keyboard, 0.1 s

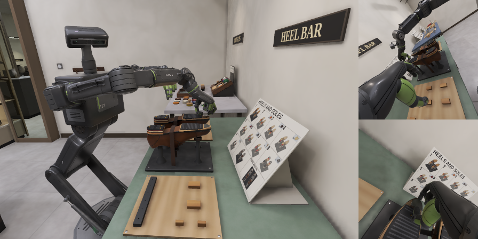R 118 293 906, -2 100 2, 99 2 -11, 12, tips 17 28 107, 18 64 108, 6 45 63, -10 42 56, -22 42 51. L -78 253 1207, 9 94 -33, -24 34 91, 67, tips 15 -6 124, 24 -88 126, 7 -87 126, -10 -41 66, -22 -39 59. Base. Camera 1285, -1 32 95, 100 4 0

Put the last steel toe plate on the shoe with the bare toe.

R> f2 x12 L> x1
